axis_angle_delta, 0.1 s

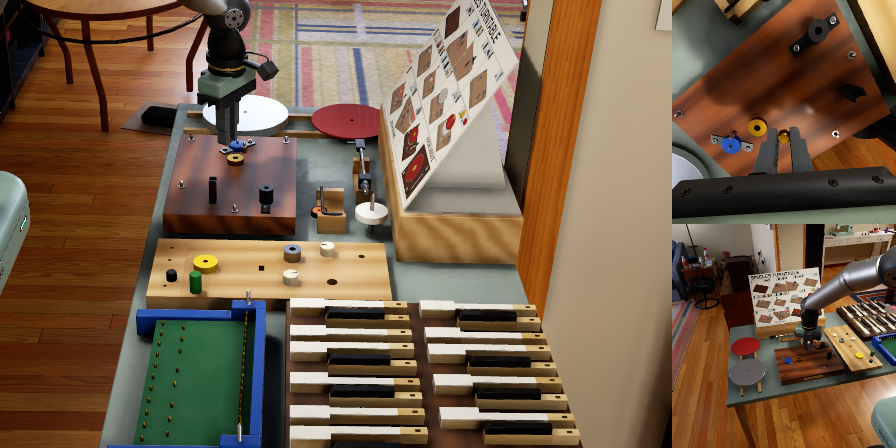R 448 336 884, 0 0 -100, -52 -86 1, 13. Base. Camera 542 -1275 1673, 5 86 -51, 100 -4 5

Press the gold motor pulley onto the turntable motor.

position: 0.5 5.2 -0.4; rotation: 0.78 -0.53 0.32 0.3; gripper: 0.0
base: 0.0 0.0 0.0
